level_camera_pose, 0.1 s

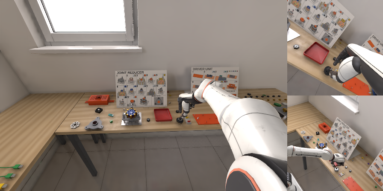R 251 492 524, 0 100 1, -4 -1 100, 13, tips 21 42 177, 22 90 178, 9 62 106, -14 57 94, -30 56 85. Base. Camera 586, 0 56 83, 100 0 0
R563623381500600501496499600013t500500500i500500500m500500500r500500500l500500500 B500500500

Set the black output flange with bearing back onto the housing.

R563625381500600501498499600013t501500500i500501500
